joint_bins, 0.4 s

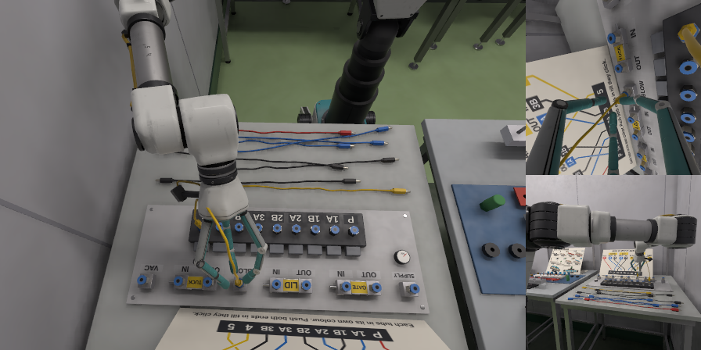R joints 84 74 -83 88 -101 46 63, 703 -438 97, 65 5 -76, -54 74 -41, 27, tips 0 -21 199, 16 10 199, -17 10 199. Torso joints 305. Base. Camera 762 -381 654, -43 0 -90, 3 100 -1

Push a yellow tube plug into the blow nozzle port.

128 129 128 129 128 128 129 53 128 128 128 128 128 128 129 127 129 128 128 128 128
